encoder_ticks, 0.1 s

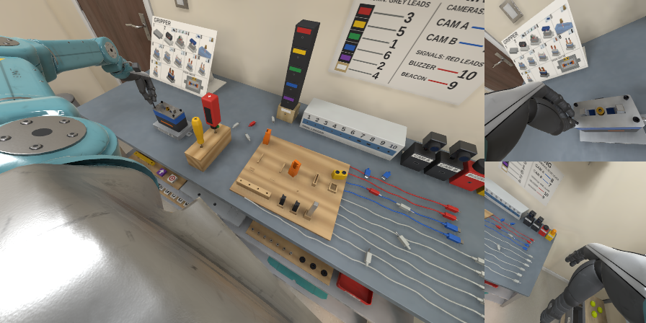R joints 117 93 -73 115 -88 92 -158, 369 -449 405, 0 0 -100, 100 0 0, 96, tips 15 -12 123, 21 106 124, 4 106 125. L joints 76 97 -95 57 113 -44 -1, 300 765 133, -2 -20 -98, -72 -67 15, 1, tips 15 -38 124, 24 -54 125, 6 -55 125. Torso joints 377. Base. Head 45 52. Camera 99 53 566, 43 43 -79, 71 -71 0
3382,3101,1216,3354,1043,3097,255,96,15,-12,123,21,106,124,4,106,125,2913,3154,969,2701,3336,1553,2038,1,15,-38,124,24,-54,125,6,-55,125,377,0,0,2048,2560,2642

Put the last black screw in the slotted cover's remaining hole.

3382,3102,1216,3355,1044,3097,254,96,15,-12,123,21,106,124,4,106,125,2896,3187,971,2775,3283,1613,2093,0,15,-40,124,23,-53,125,6,-54,124,377,0,0,2048,2560,2642
